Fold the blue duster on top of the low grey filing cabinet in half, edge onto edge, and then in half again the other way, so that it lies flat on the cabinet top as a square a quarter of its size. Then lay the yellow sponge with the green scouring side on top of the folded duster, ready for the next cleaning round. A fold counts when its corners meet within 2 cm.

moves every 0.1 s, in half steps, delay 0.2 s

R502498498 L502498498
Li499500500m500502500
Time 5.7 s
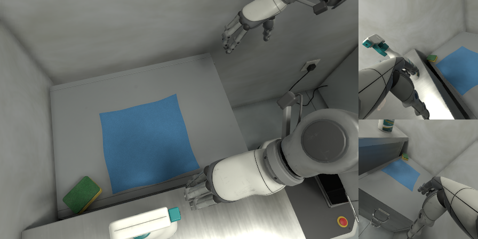C566 R548646374500600500404500473104t509490633i525612635m507613635r489613631e648606426 L520627271500600500596500527104t509510633i525388635m506387635r489387631e581590198

Li497500500m499521498r499511501
Li494500500m498547484r499545493
Li493500500m500557458r500563468
Lm501540455r501552444
Lm502516469r502523451
Lm501504488
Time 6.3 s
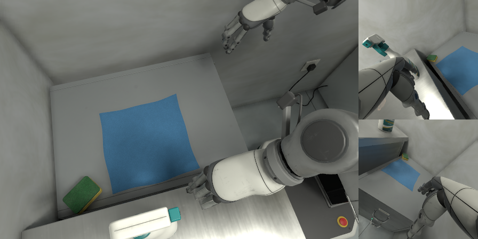C566 R548646374500600500404500473104t509490633i525612635m507613635r489613631e648606426 L520627271500600500596500527082t509510633i519388634m505437616r487434621e581590198

Lm500501493r500500492
Lm500500495
Ri499500500m500498500
Ri497500500m499479498r500489501
Ri494500500m498453484r499455493
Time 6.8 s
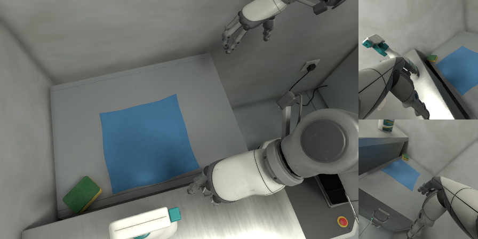C566 R548646374500600500404500473104t509490633i525612635m507613635r489613631e648606426 L520627271500600500596500527073t509510633i517389635m506453581r489457572e581590198

Ri493500499m500443458r499437468
Rm501460454r500448443
Rm502484468r500477451
Rr501496478
Rm500499493r501500493
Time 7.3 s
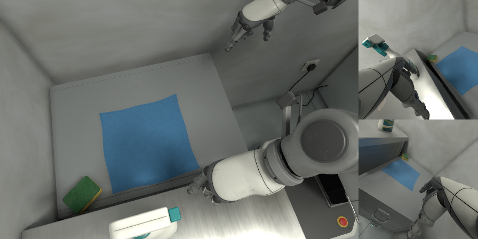C566 R548646374500600500404500473074t509490633i517612634m506549591r488543586e648606426 L520627271500600500596500527073t509510633i517389635m507453581r489457572e581590198

Rr501501497
Rm500500497
hold
R502506498e498510500 L502508498e500510500
R502522498e498526500 L502524498e500524500
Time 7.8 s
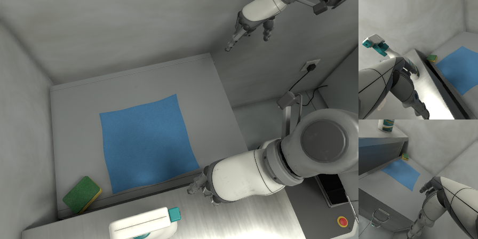C566 R548646374500600500404500473073t509490633i517612634m506547580r489544572e648606426 L520627271500600500596500527073t509510633i517389635m507453581r489457572e581590198

R502538498e498538500 L504538498e500538500
R502546500e500544498 L502546498e502544500
R502548500e500544496 L502548500e502546502
R502542498e498542498 L502542500e500542502
R502530498e496538503 L504528498e498536500
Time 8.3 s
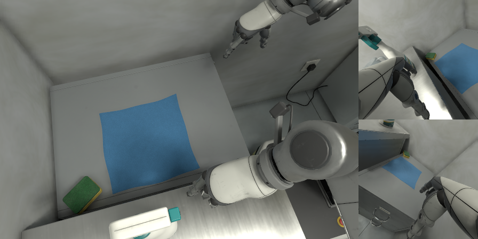C566 R548655374500600500404500473073t509490633i517612634m507547580r489544572e648613425 L520636271500600500596500527073t509510633i517389635m507453581r489457572e582597198

R502514498e493526505 L502512498e496524500
L502502498e496508500
hold
hold
hold
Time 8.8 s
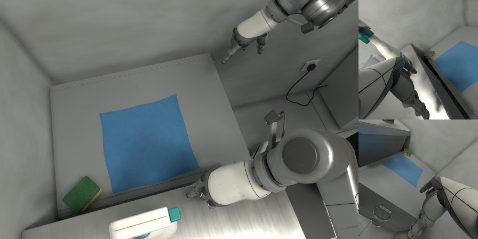C566 R548661374500600500404500473073t509490633i517612634m507547580r489544572e648621426 L520642271500600500596500527073t509510633i517389635m507453581r489457572e581605198

hold
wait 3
R493508489t501505501i500491502 L497498512t501495501i500503501
R483520476t501508501i499488502 L491496525t501492501i499507501
R470532462498500500500t502511501i500487501 L483496540498500500500t502489500i500509500
R459542453t502510500i500489500 L474496549t502490500i500510500
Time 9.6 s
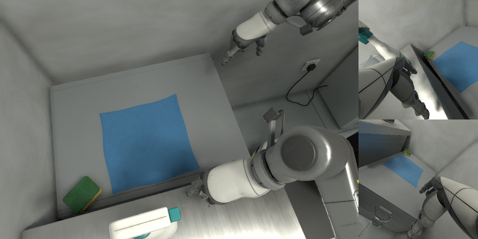C566 R547662373500600500404500473068t509493634i517607635m507547580r489544572e647622425 L519642273500600500596500527069t509507634i517391635m507453581r489457572e581605199

R452548448498500500500t502509500i500490500 L469498561498500500500t502490500i500509500
R448550445496498500500t502509500i500490500 L464502562496498500500t502491500i500510500e465486570
R440544448t502510500i500496500 L459516556496500502500t502490500i500510500e470486565
R429536455496500502500t502510500i500496500 L454534545496500502500t502491500i500509499e479492558
R419524468t499500500i500497500 L453548525t500492500m500500499r500499499
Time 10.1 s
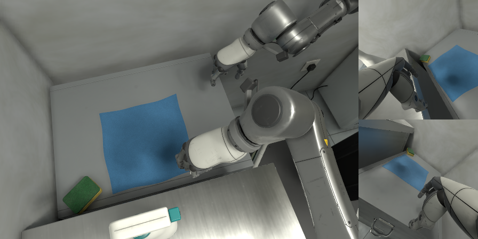C566 R534675359502600498404501472043t512509634i516589636m507547580r489544572e634634415 L510642288502600497596499528044t512491634i516408636m507453581r489457572e572603214

R412512477498500502500t500508499i501486498m500500498r500500498 L453556508498500502500t500501500i500501500r500499500
R409506485498500502500t500499500i500498500m500499500r500499500 L454562500498500502500t500501500i500501500
R407504487496500502500t500502500m500500501 L454562500498500502500t500497500i501506500
R407504489m500500501r500500501 L458564499t501485498i501517498m500500497r500500497
R406502491498500502500t500501500 L460566497498500504500t500499500i500499500m500500501r500501500e501508538
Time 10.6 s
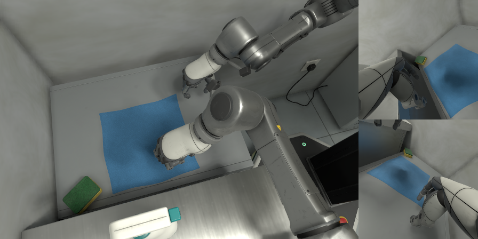C566 R510681352502600495404500472031t513516634i517581635m507547580r489543571e612640406 L497657293503600493596499528035t513485634i516415635m507453580r489456571e569604227

R406502491498500502500 L464568494m500500501
R409504489 L469568492m500500502
R409510489498502502500 L475572491
R413518490 L477572491e506508549
R423530489498500502500 L483566492e498494548
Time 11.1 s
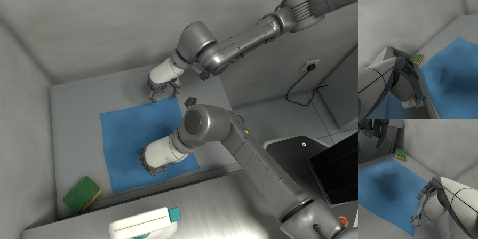C566 R484683349502600493404500472033t513517634i516584636m507547580r489544572e589638398 L486676292502600491596500528032t513483634i517416635m507453580r489457571e570607238

R435536490 L485554492e498492548
R452532494 L489540493e502498547
R472524495 L493526493e505502541
R488512497 L498510496e505502527
Le502502514
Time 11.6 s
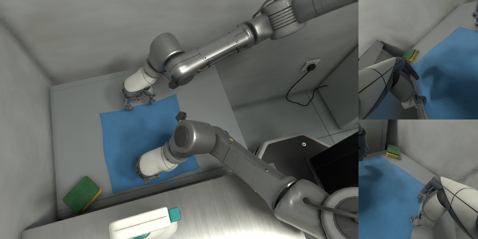C566 R466692346503600491404500472033t513517634i516585636m507547580r489544572e573634387 L481692291502600492596500528033t513483634i517416635m507453580r489457571e571607251

hold
hold
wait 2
R504496500 L506496499
R504494498 L508494497
hold
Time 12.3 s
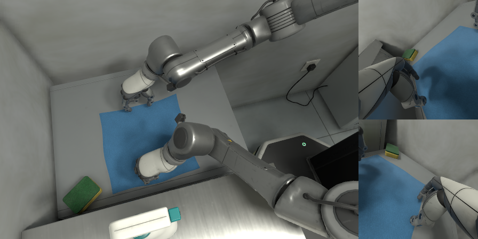C566 R465693346502600491404499472033t513517634i516585636m507547580r489544572e571633386 L481693291501600492596501528033t513483634i517416635m507453580r489457571e571607253

hold
hold
R502502500 L502502498
R498516498500500502500 L500514496
R495528493 L501526494
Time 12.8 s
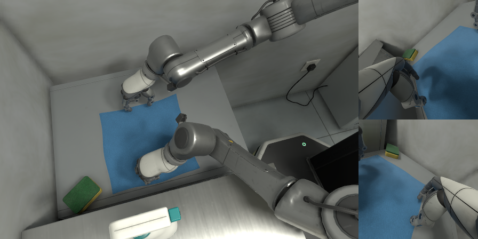C566 R465693346502600491404499472033t513517634i516585636m507547580r489544572e572634386 L481693291501600492596501528033t513483634i517416635m507453580r489457571e571607251

R495532493500498502500 L501530492498500500500
R499528494 L503524494
R504522498 L504514497500498502500
R502518498 L506510497
R500514498t500502500 L504508498t500499500
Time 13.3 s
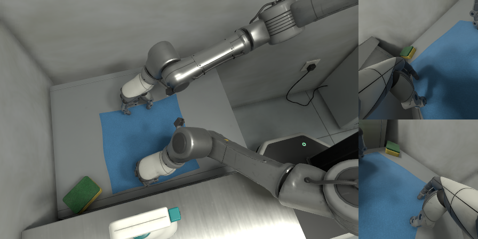C566 R464698345501600491404498471034t513515634i516585636m507547580r489544572e570633383 L480698290502600491596501528033t513484634i517417635m507453580r489457571e575609264

R502510498 Li499499501
L504506498
R504508500 Lt500497501
R504506500t501504501 L508504497
Li500496500
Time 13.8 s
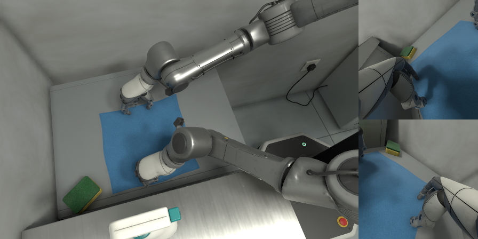C566 R463698345501600492404499471034t513515634i516584636m507547580r489544572e569633382 L480698290501600491596501528033t513485634i516418635m507453580r489457571e576610266

Rt501504501 Lt500498500
Rt501505500 L504504497t500498500
hold
hold
Rt501503500i500497500 Lt500497500i500502500
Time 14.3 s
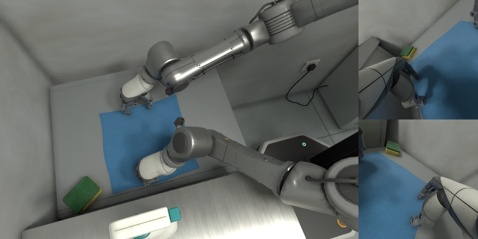C566 R464698345501600491404499471034t513516635i516584636m507547580r489544572e569633383 L480698290502600491596501529033t513483634i516415636m507453580r489457571e575610263

Rt500501500i500498500
Rt500508499i500492499m500500499r500500499 Lt501486498i502513498m500500498r500499498
Rt500502500i500498500m500501500 Lt502475495i503524495m500500496r500500497
Rt500501500i500498500m500500501 Lt503471493i503525494r500500497
Rt500502500i500502500m500500501 L504502497t501481496i501514497m500500497r500500497
Rr500500501 Lt499496500i499502501m500500497r500500497
Rt500501500 L504498498t498504503i499496503m500500497r500500497
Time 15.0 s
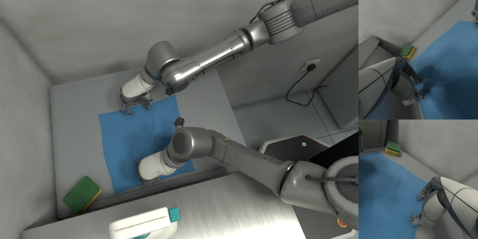C566 R463698345501600491404499471029t513518634i517580635m507547580r489544571e569633383 L480698290502600491596501529009t516468632i518433632m507453577r489457569e576610264

R504504500t500505500i500495500m500500499r500500499 L504502497t498505503i499495503m500500497r500499497
Rt501509499i501490499m500500496r500500497 Lt498506502i499494502m500500497r500499497
R502506498t500502500i499501500m500500499r500499500 Lt498507502i498493502r500499498
R502508496i499505500m500500501r500500501 L508504497r500499500
Rr500500502 Lm500500502r500500502
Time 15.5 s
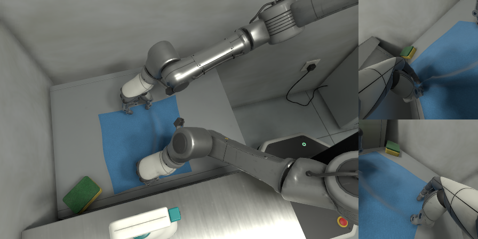C566 R464698345501600491404498471024t514521634i517576635m507547579r489544570e570633383 L480698290501600491596502529000t517459631i518439633m507453572r489456564e576610266

Lt498507502i499494502m500500503r500500503
Rt500501500i500497500 Lr500501503
Ri500498500 Lt498509502i499492502m500500502r500501503
Rt500509499i501492499m500500499r500500498 L507502495t498513502i499489502m500500505r500501504
R504508498t500501500i500499500m500500501r500501500 Lt498514502i499487502m500500506r500500504
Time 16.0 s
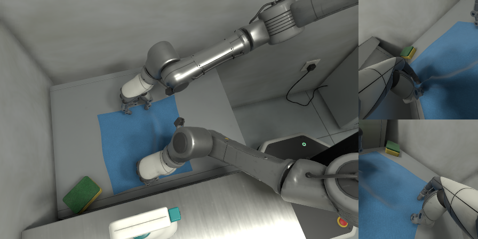C566 R463698345501600491404498471025t514522634i516580635m507547580r489543571e569633382 L480698290501600491596502529000t517461632i517436633m507453574r489456566e576610265

Rt500502500i500498500m500500501r500501500 L507504495t498512502i499488501r500500503
Rt500508499i501492499m500500498r500500498 Lt498511502i499490501
R504506500t500499501i500501500m500501500r500499500 L508504497t498511502i499492501
Rt500502500i500498500 Lt498511502i500495501
R504506498t500507499i500493499m500500499r500500499 Lt499503501i500501500
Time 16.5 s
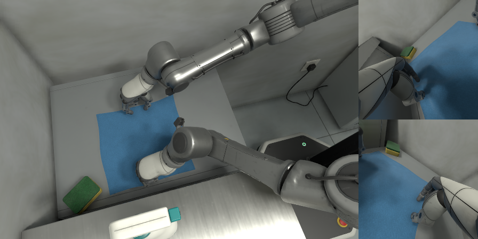C566 R463698345501600491404498471019t515525633i517574635m507547580r489544570e570633382 L480698290501600491596502529016t515470633i516424635m507453580r489456571e576610264

Rt501516497i502483496m500500496r500500497 L508504497t500501501i500501500
Rt501520495i502481494r500500497 Lt500493499i501509499m500500499r500500499
R502506498t499494502i499508502m500499500r500500499 Lt501485496i502517496m500500496r500500497
Rt498489504i498511505m500500504r500500503 Lt502476493i503524493
R502504500t498489503i499509503 Lt502473490i503523491m500500497r500500497
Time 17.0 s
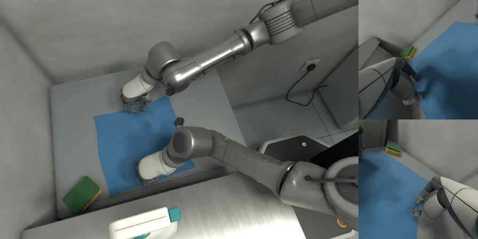C566 R464698345501600491404498471000t517541631i519558631m507547576r489543568e570634382 L480698290501600491596501529017t515471634i516423635m507453580r489457571e575610263

R506508501t499499501i500498500m500501500r500500501 Lt501484494i502514495m500500497r500500497
Rt500505499i501494498m500500496r500500497 L504500497t500488496i501509497m500500497r500500497
Rt499501500i500497499 L504502497t500491498i501507499m500500497r500499497
R504508500t499498501i499500500m500500497r500500497 Lt500494499i501504499m500500497r500499497
Rt499495502i499504502m500500497r500500497 L506504497t499498500i500500501m500500497r500499497
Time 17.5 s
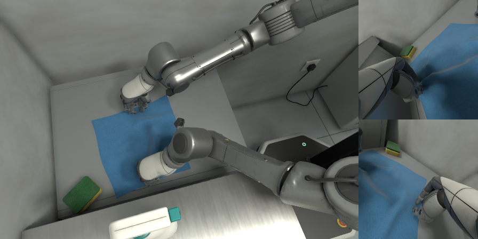C566 R463698345500600491404498471000t517540632i518561633m507547578r489543569e570634382 L480699290501600491596501529000t518456630i518440631m507453574r489456566e576610264

Rt498494502i499505502m500500497r500501497 Lt499501501i500498501m500500497r500499497
R502510500t499497502i500501501r500501499 L506504497t499498500i500501500m500499498r500499498
Rt499503500i500496499r500502499 Lt500494499i501505499m500499498r500499499
R504508500t500510497i502489496m500500498r500501499 L506504497t500489496i501510496
Rt502520492i504480491r500501498 Lt501479491i503520491
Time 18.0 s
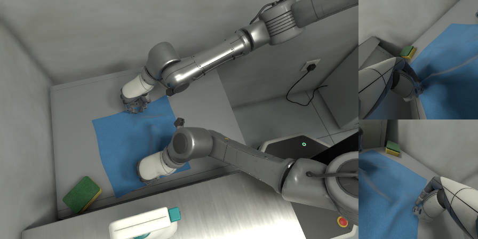C566 R463698345500600491404498471000t517541632i518561633m507547573r489544565e570634382 L480698290501600491596502529000t518456631i518439633m507453569r489455561e576610265

Rt502520491i504481490m500501497r500501497 Lt502478490i504521490
Rt501519492i504481491 L506502497t502478490
Rt501519491m500501498r500501498 Lt502478490r500499499
Rt502520491i504480490 Lt502478490i504521491
Rt502521491i504479490m500500499 Lt502478490
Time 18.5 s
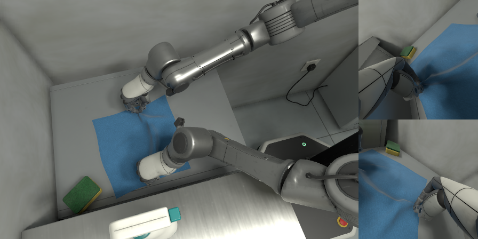C566 R463698345500600491404498471000t518545631i518556632m507548570r489546562e570634382 L480698290501600491596502529000t518455632i518440633m507452568r489454561e576610264

Rt502521491 Lt502478490i504522490
Rt502521490 Lt502477490
R508506501t502522490i504478489 L508502499t502477490
R519506508500500502500t502522490 L516502504500500502500t502477489
R530506516t502522490 L523504511500500504500t502477489i503523489
R542506521500500504500t502522490i504477488 L529504514499500506500t502477489
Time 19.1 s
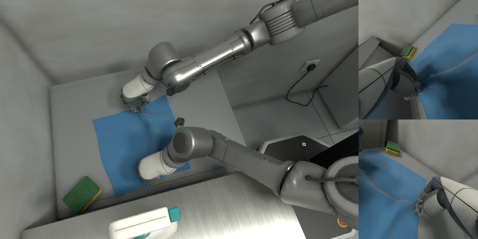C566 R464698345500600491404498471000t518545631i519556633m507548568r489547561e570634383 L480698290501600491596502529000t518455632i519440633m507452568r489453560e576610264

R546506524499500506500t502522490 L532504516499500506500t502477489i503524489
R540508521498500504500t502522490 L527504513498500504500t502477489
R529510514498500502500t501518492i503480490m500500499 L521508507498500502500t502478490i502522490
R517508506t500513495i502485493 L514508502t502480491i503520491
Rt500509497i501489495 Lt502482493i502518493
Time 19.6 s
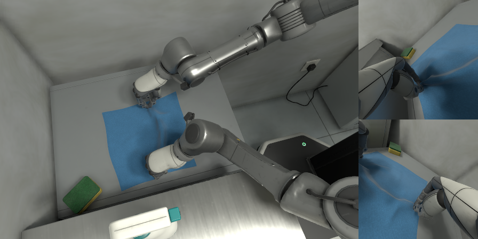C566 R472698351495599489405492471000t518546631i519556634m507548568r489547561e581637389 L485698294496599489596507529000t518455632i519440634m507452568r489453560e576612256

Rt500506498i502492497 L509512493t501484494i503515494
R504506498t499504499i501494498 L509514493t501485494
R500498498500500500500t499503499 L502498498500500500500t501485494
Rt500504499 Lt501485494
Rt500504499 Lt501485494i502515494
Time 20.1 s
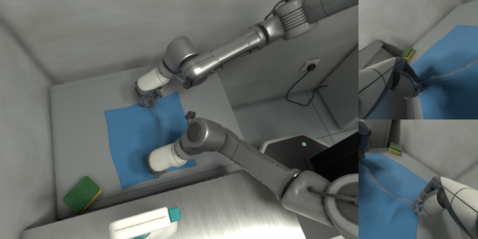C566 R474698351495599489405492471000t518546632i518557634m507548567r489547561e582638390 L485698295494599489595508529000t518455633i518440634m507452568r489453560e576613257

R502500498t500504499 L503500492t501485494
Rt500504499 Lt501484494
Rt500503499i501495498 Lt501487495i502513495
Rt500502500i501496499 L503498494t501488496i502511496e492484503
Rt499501500i500497499m500500501 Lt501490496i502510496e480470502
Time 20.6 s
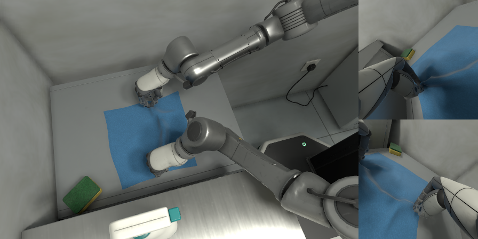C566 R473698351495599489405492471000t518545632i518557634m507548567r489547561e583638391 L485698295494599489596508528000t518455633i518440634m507452568r489453560e576613256

Rt499500500m500500502r500500501 Lt500491497i501509497e477464505
Rt499499500i500498499m500500503r500499502 Lt500492497i501508497e479464510
Rt499494502i500504501m499499508r500498507 Lt500492497e480464514
Rt499493502r500498507 Lt500493498i501507498e482464518
Rt498492503r500499506 L502498498t500493498e485466522
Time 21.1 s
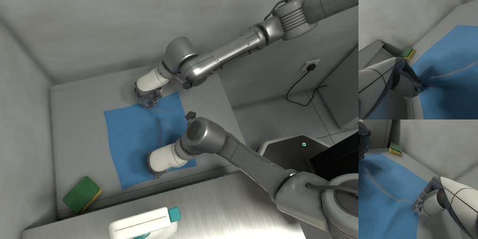C566 R473698350495599489405492471000t518545633i518558634m507548569r489546562e582638391 L485698295494599489595509529000t518455633i518440634m507452568r489453560e571605255

R502502500t498492502i499501500m500500502r500499505 Lt500493498e489472523
Rm500500502r500499503 Lt500493498i501506498
Rt499492502m500500502 Lt500495498i501505498
Rm500500502 Lt500496499i501504499
Rm500500502 Lt500497499m500500501r500501501
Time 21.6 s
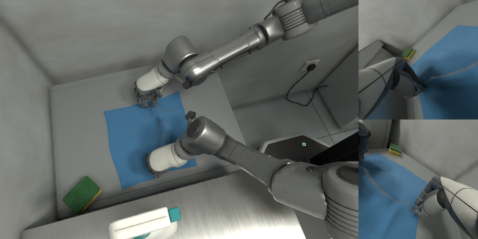C566 R473698351495599489405492471000t517541634i517562635m507547577r489543571e582638391 L485698295494599489595508529000t518455633i518440635m507452568r489453560e566597258

Rm500500502 Lt500497499i500503499r500501502
Rt498490501i499502500 Lt500497499m500500502
R502504500502500498500i500502500 L500498498502500498500t500498499i500502499m500500502r500501502
R500504500502500496500t498489501i500503500 L498498496502500496500t500499500r500501502
R498504500502500496500t498489501i499504500 L497498496500500496500t500501500i500501500m499499503r500501504e511516507
R498504500502500496500t498489501 L496498498500500496500t499506501i499496501m499501507r500501506e513520508
R498504498502500496500t498490500i499504500 L498498498t499508501i499495501m500501505r500501506e511518507
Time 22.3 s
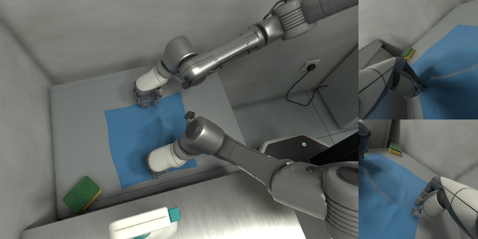C566 R473697351496599490405493471002t516536634i517563635m507547580r489543571e581637390 L485698295496599490596507529000t518456633i518440635m507452570r489455562e567597258

R500504498500500496500t499491500i500504500 L498498496500500498500m500500503r500501505e511516507
R500504498t499491500i500505500 L498498496t499508500i500496500m500500502e513516510
R498504500t499492500i500505500 L498498496i500498500m500500502e513516510
R498504498t499493500i500504500 L498498496t498508500i499495500m500500502e511516509
R500504498t499492500i500505500 L498498498t499503500i499498500m500500502e511516509
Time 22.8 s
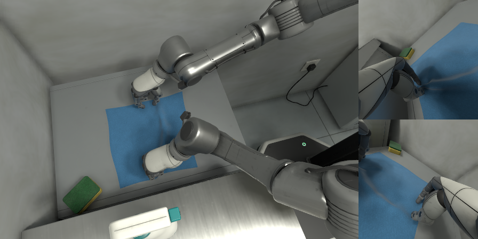C566 R471698350499600491404497471015t515527634i517569635m507547580r489543571e578636390 L483698294499600490596504529004t516463634i517435635m507452577r489457571e569600259

R500504498t499494501 L498498498t499505500i499495500e513516512
R498502500t499493501i499505501 L500498496t499504500i500496500e513514512
R498502500 L500498496e511510511
R498504498t499494500i499504500
R498504498
